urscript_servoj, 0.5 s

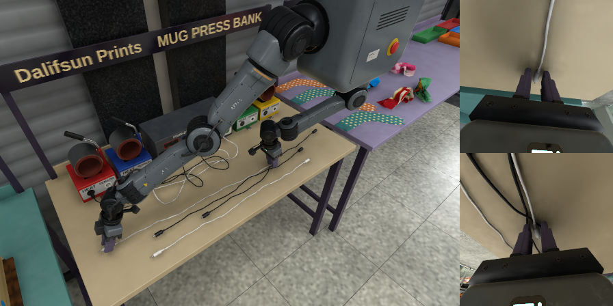R joints 2 -1 -72 73 27 -87 139, 196 46 818, -2 -22 -97, 100 -7 0, 21. L joints 11 34 50 26 -1 -41 32, 240 798 818, 2 36 -93, -100 5 0, 23. Torso joints 638. Base. Camera -450 789 1730, 59 -46 -66, -61 -79 0
servoj([0.0333, -0.0136, -1.2594, 1.2825, 0.4718, -1.5184, 2.4287]) # right
rq_move(197) # right
servoj([0.1922, 0.5877, 0.8736, 0.4471, -0.0139, -0.7154, 0.5671]) # left
rq_move(191) # left
set_torso([0.638])
set_base([0.000, 0.000, 0.0000])

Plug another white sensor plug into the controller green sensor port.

servoj([0.0339, -0.0140, -1.2597, 1.2789, 0.4716, -1.5160, 2.4292]) # right
rq_move(254) # right
servoj([0.1924, 0.5877, 0.8735, 0.4484, -0.0139, -0.7164, 0.5672]) # left
rq_move(254) # left
set_base([0.000, 0.000, -0.0003])
